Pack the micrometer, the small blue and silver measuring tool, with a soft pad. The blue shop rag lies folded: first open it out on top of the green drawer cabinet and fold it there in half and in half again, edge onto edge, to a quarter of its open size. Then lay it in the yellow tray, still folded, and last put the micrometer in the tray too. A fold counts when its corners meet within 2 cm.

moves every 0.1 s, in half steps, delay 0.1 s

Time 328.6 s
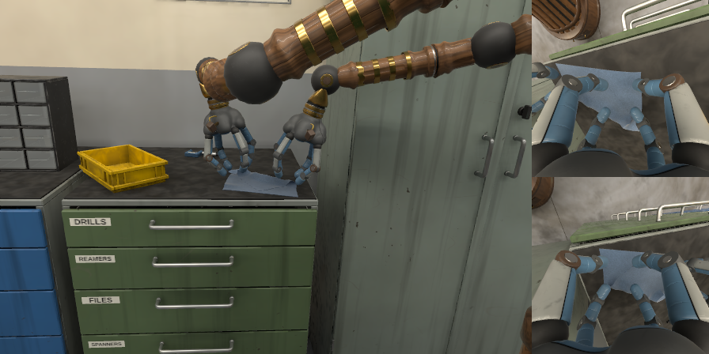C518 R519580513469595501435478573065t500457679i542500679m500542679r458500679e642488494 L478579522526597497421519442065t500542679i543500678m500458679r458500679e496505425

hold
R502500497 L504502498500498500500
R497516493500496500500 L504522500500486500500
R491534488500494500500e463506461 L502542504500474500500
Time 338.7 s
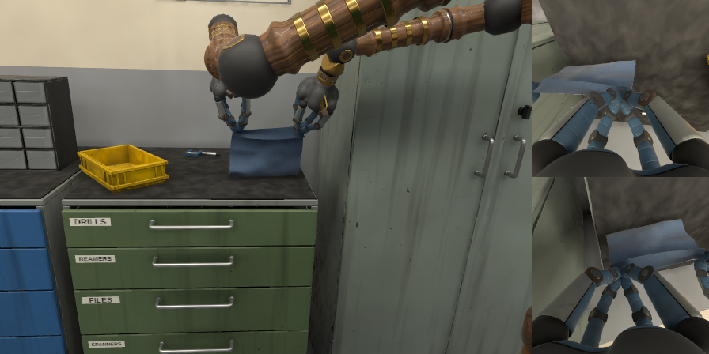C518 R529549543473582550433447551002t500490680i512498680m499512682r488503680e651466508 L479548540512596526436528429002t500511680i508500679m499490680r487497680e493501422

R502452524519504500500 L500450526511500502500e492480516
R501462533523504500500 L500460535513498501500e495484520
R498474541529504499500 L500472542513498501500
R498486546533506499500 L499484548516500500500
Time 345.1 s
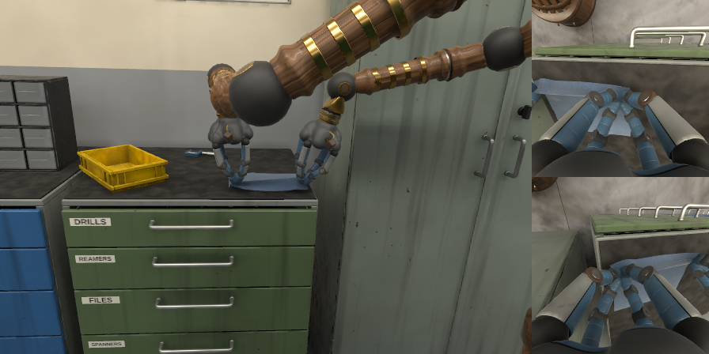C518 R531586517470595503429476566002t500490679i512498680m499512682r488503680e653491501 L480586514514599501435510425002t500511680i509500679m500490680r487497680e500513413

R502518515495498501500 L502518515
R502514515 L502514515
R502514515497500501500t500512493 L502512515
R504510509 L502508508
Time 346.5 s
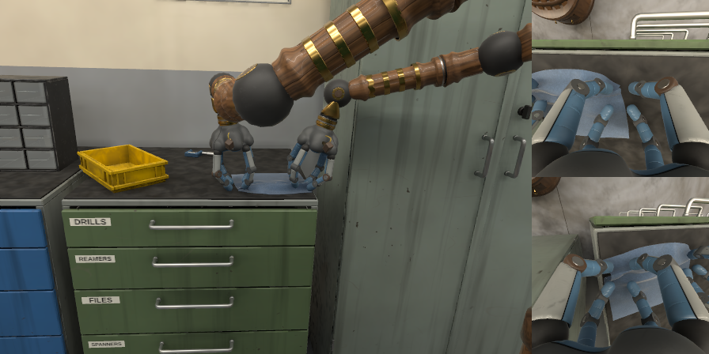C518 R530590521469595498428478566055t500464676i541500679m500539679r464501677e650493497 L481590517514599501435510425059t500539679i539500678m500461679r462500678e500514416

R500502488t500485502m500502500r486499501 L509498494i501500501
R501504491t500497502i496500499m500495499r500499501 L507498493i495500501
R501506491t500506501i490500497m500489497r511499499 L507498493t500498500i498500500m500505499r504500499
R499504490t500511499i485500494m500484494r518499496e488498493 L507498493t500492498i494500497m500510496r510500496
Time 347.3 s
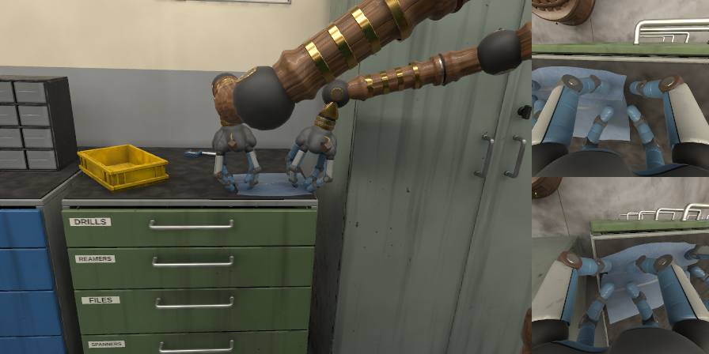C518 R529590518470595498428479566041t500466675i528500674m500526673r471500673e648492497 L483590515514599501435510425043t500534675i535500674m500472674r472500673e501515413

R501496491t500490505m500516505 L509496494
R501496491t500489505 L509498494
R501500491t500489504 L506498494
R499502490t500490503r496500502 L504498493
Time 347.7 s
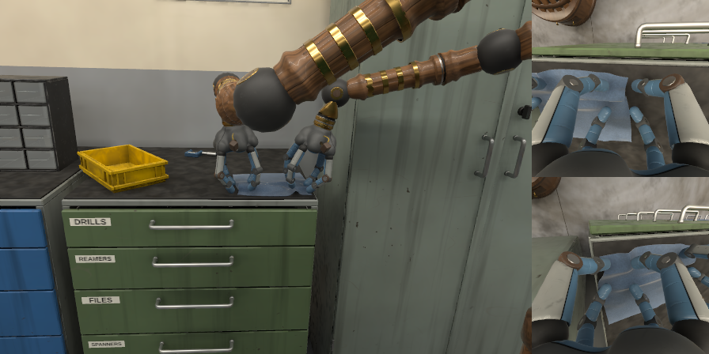C518 R528589517469595498428478566060t500461678i541500678m500541678r459500678e648492497 L484590514514599501435510425064t500542678i542500678m500459679r459500679e501516412

R499502490t500490503 L505498491
R499502490 L507498493
R499504490t500492502 L507498493
R498504487 L507498493
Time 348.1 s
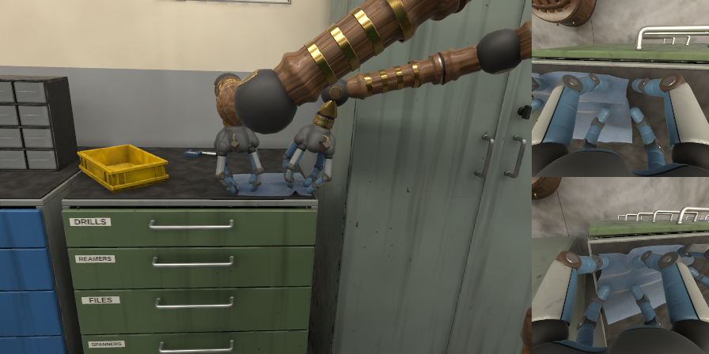C518 R527589516470595498428478566065t500457679i542500678m500542678r457500679e647492496 L485590513514599501435510425065t500542679i542500678m500458679r458500679e502516410

R498498487r499500500 L506490494
R501466491 L505458496
R502434497t500496501r500500499 L504430498e482472503
R504446498t500504499r501500499 L504448498
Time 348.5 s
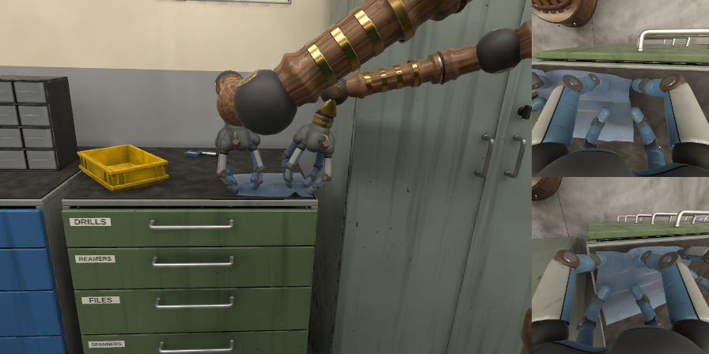C518 R526584515470595498428478566071t500451681i542500678m500542678r456500679e649489499 L485584512514599501435510425065t500542679i542500678m500458679r458500679e500514409

R504480498t500506498 L504482498
Rt500506498r501500500
Rt500503499
L501498498
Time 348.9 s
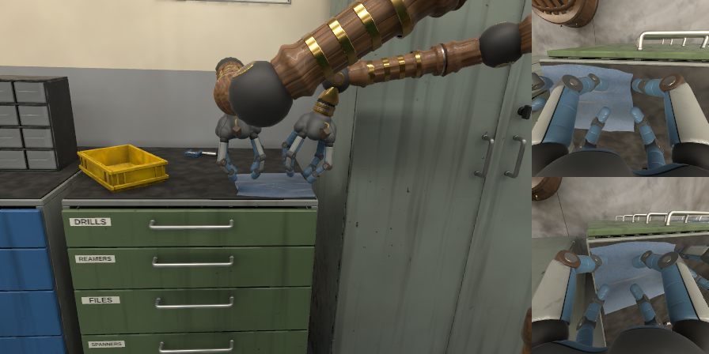C518 R527579515469595498428478566065t500457679i542500678m500542678r457500679e649488500 L486580512514599501435510425065t500542679i542500678m500458679r458500679e499513409

hold
R505496496
L502496497
L502496497
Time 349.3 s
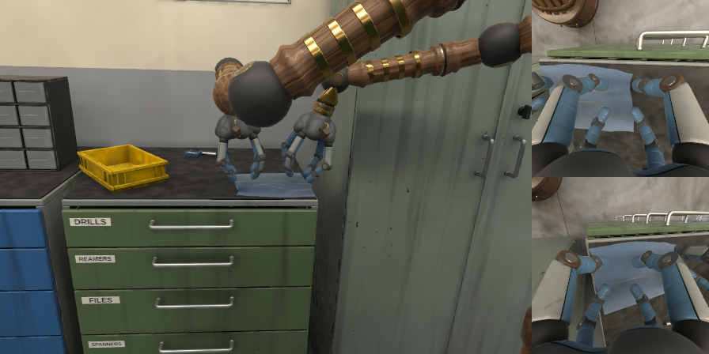C518 R527579514469595498428478566065t500457679i542500678m500542678r458500679e650488500 L486580512514599501435510425065t500542679i542500678m500458679r458500679e499513409

hold
hold
L519512507501496487500t500503500i503500500m500496500r496500500
L535526512503494476500t500504500i504500500
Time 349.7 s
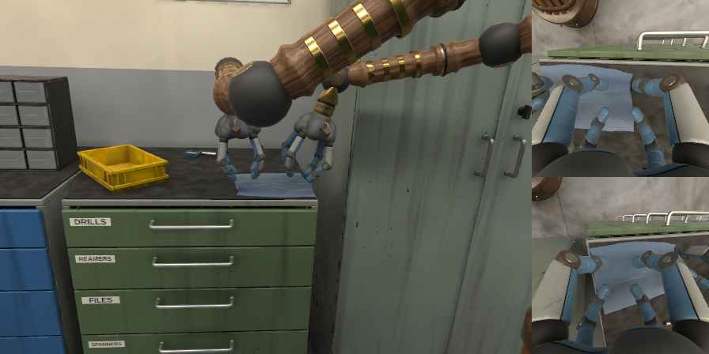C518 R527579514469595498428478566065t500457679i542500678m500542678r458500679e650488500 L487581513518598502436513424066t500543679i543500679m500457679r457500679e500514410

L530530509502496482500
L514526504
R502496497 L507524500
L504520498
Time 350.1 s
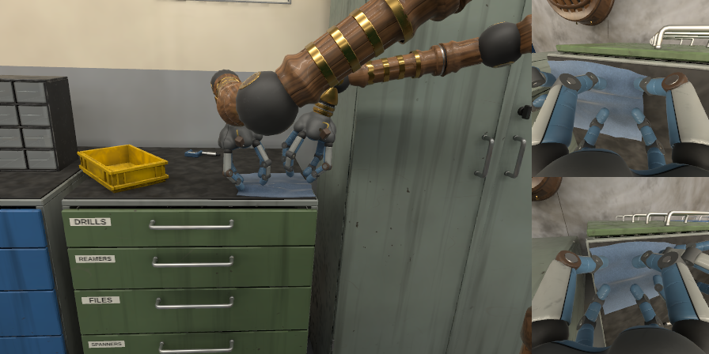C518 R527579515469595498428478566065t500457679i542500678m500542678r458500679e650488500 L491587515526597502439518423072t500546679i546500679m500454679r454500679e502517412

L502510497
hold
hold
L502500501t500504501i503500500m500496500r496501500
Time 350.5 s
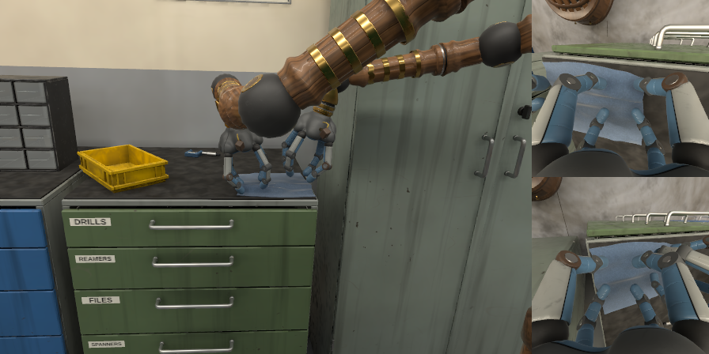C518 R527579514469595498428478566065t500457679i542500678m500542678r458500679e649488500 L491589514526597502439518423072t500545678i546500679m500454679r455499678e503518412

L503500502t500511501i509500500m500491500r489501500
L503498502t500519500i514500500m500486500r481501500
L502498504t500527500i517500500m500483500r474500500
L502500504t500530499i518500500m500482500r471500499
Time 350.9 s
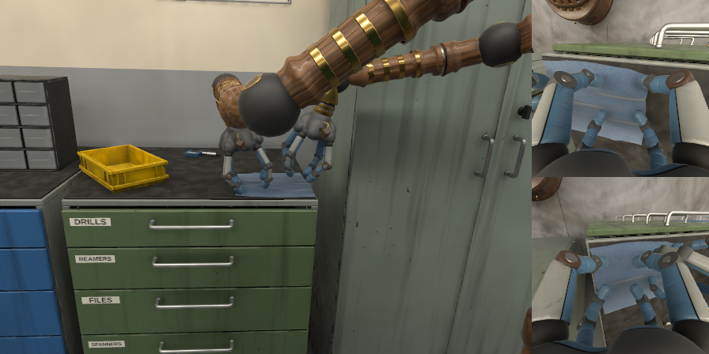C518 R527579514469595498428478566065t500457679i542500678m500542678r458500679e649488499 L491589515525597502439518423100t500560678i559500679m500441679r440500678e503518413

L503502502t500525499r475500499
L503504502t500518499i507500500m500493500r480501499
L502504501
L502504501t500497501i493500499m500507499r504499501
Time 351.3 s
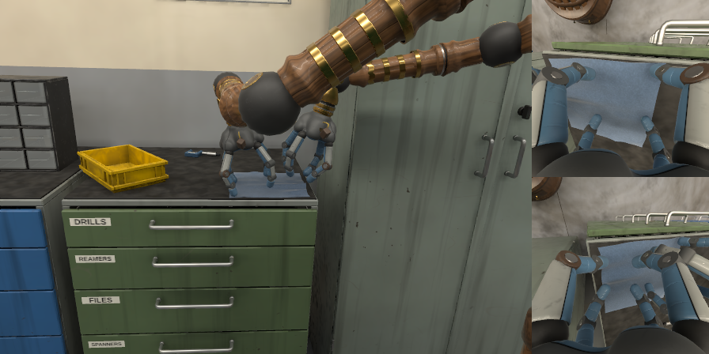C518 R527579514469595498428478566065t500457679i542500678m500542678r458500679e649488499 L491588516524597502439517423131t500580677i570500679m500429679r424502677e503518414

R503498499 L501504503t500485501i481500498m500519497r519498500
L502502504t500475499i470500494m500530494r532498497
L505502503t500474498i472500494m500528494r533499495
R504498498 L505500503t500483498i483500497m500516497r520500497
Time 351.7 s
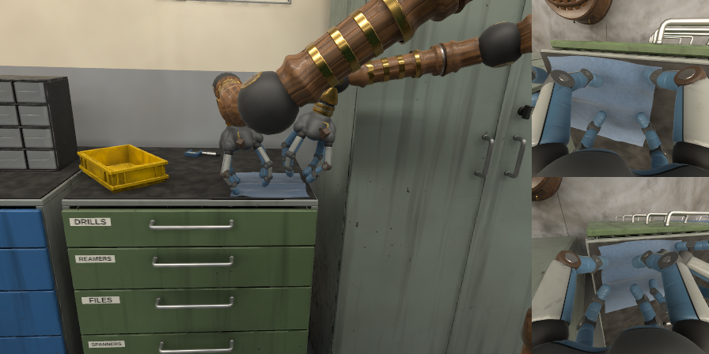C518 R526579515469595498428478566065t500457679i542500678m500542678r458500679e649488500 L491589517525597502439518423082t500557677i544500674m500456674r451500675e503517415

L505494503t500491500i494500501m500506501r507500500
L503494502i500500503m500500503r500500503
L503494502t500505503i518500505m500483505r486500505
L503496502t500512502i523500504m500478504r481500504
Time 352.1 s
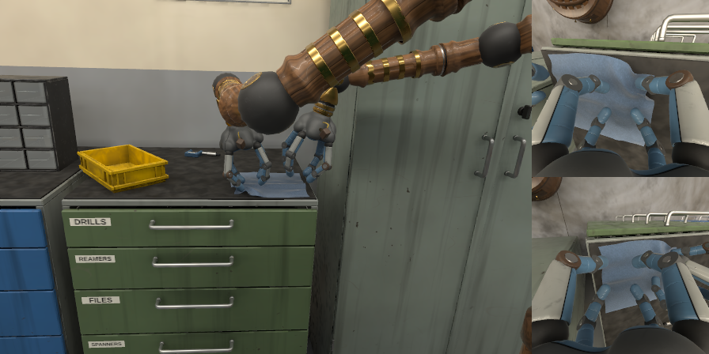C518 R527579514469595498428478566065t500457679i542500678m500542678r458500679e650488500 L491588518526597502439518423072t500550677i541500676m500458676r455500677e503517416

L503496502t500517502i525500503m500475503r478500502
L502498501t500516501i520500501m500480501r481500501
L503496499t500513500m500487500r487500500
L502486497t500510500r492500500
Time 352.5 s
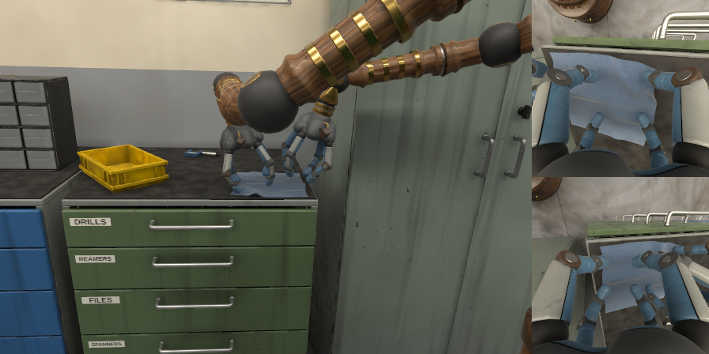C518 R527579514469595498428478566065t500457679i542500678m500542678r458500679e649488500 L492588519526597502439518423117t500569679i568500679m500432679r433500679e503517417

L502476497t500507500r494500500e491488504
L501470498t500501500r498500500e489486503
R504496498 L502472497t500498500r500500499e492488505
L504482498t500497500r501500500
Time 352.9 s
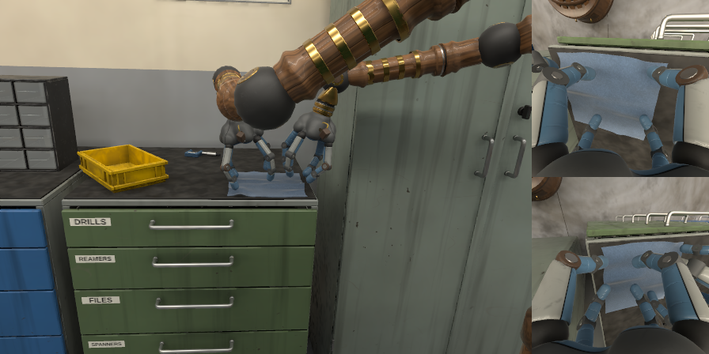C518 R526579514469595498428478566065t500457679i542500678m500542678r458500679e650488500 L491583519526597503439518423124t500573679i570500679m500429679r428500679e501515416

hold
hold
hold
L499496495t500497500i497500500m500503500r503500500
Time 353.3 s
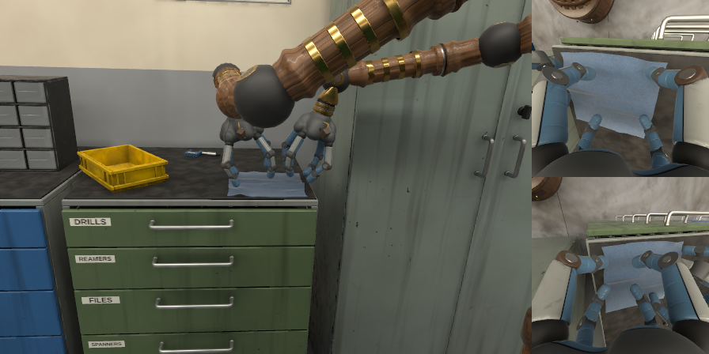C518 R527579514469595498428478566065t500457679i542500678m500542678r458500679e650488500 L491582519526597502439518423123t500572679i570500679m500429679r429500679e501515416

L496496491t500492500i492500500m500508500r508500500
L496494491t500488500i488500500m500512500r512500500
L495494492t500488500i488500500m500512500r512500500
L495496492500502500500t500488500i488500500m500512500r512500500
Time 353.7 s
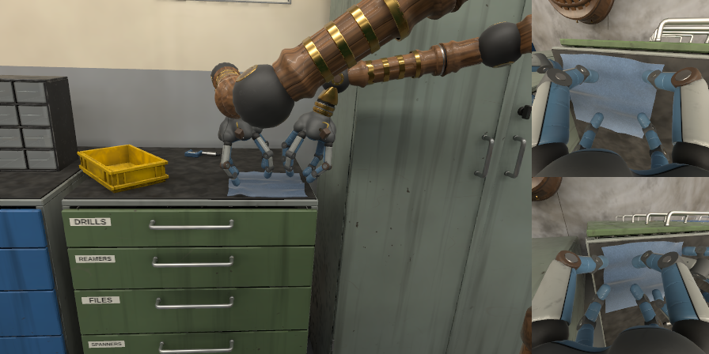C518 R527579514469595498428478566065t500457679i542500678m500542678r458500679e650488500 L490582518526597503439518423101t500560679i560500679m500440679r439500679e501514415

L496496491t500488500i487500500m500512500r512500500
L496496491t500488500i487500500m500512500r512500500
L495494492t500493500i493500500m500508500
L495494492t500492498i488500497m500512497r512500497
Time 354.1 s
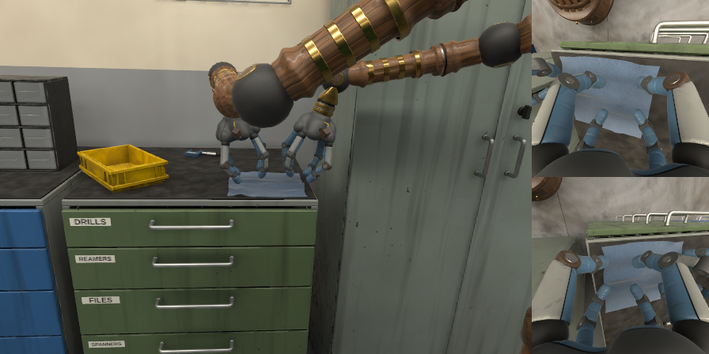C518 R527579514469595498428478566065t500457679i542500678m500542678r458500679e650488500 L489581516526597502438518424074t500546679i546500679m500453679r453500679e500514414

L496496491500502500500t500498500i497500500m500502500r502500500
L496496491t500496499i494500499m500505499r505500499
L496494491t500488496i484500494m500516494r516500494
L496494491t500498500i497500500m500502500r503500500
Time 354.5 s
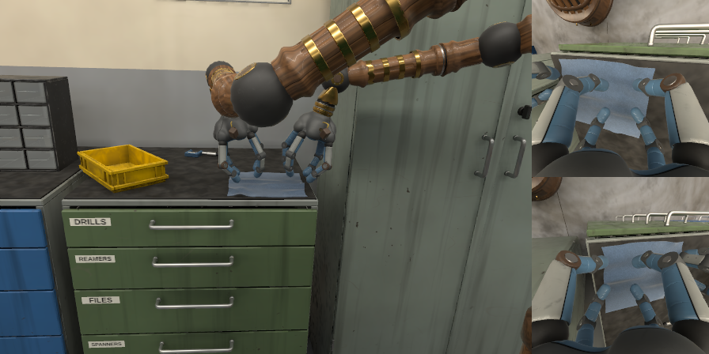C518 R527579514469595498428478566065t500457679i542500678m500542678r458500679e650488500 L487581515526597502437518424059t500540677i538500677m500461677r461500677e500514413

L495496492500502500500t500493498i490500497m500510497r510500497
L495496492t500507503i510500504m500491504r491500504
L496496491t500505502
hold
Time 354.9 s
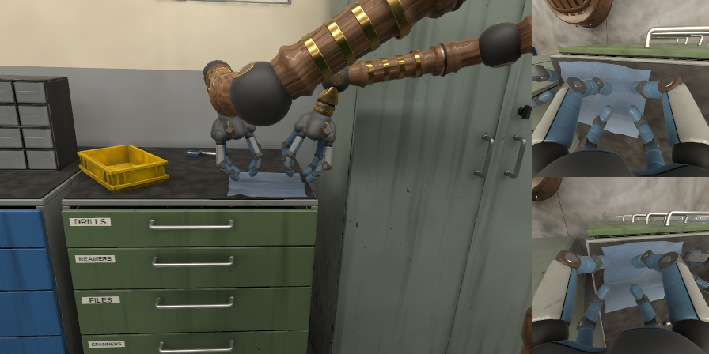C518 R527579514469595498428478566065t500457679i542500678m500542678r458500679e650488500 L486580513526596502437519425059t500540678i538500678m500461678r461500678e500513412

L502496497
hold
hold
R493520493500502500500 L492518490502502501500
R482542487500504500500 L483534482502504501500
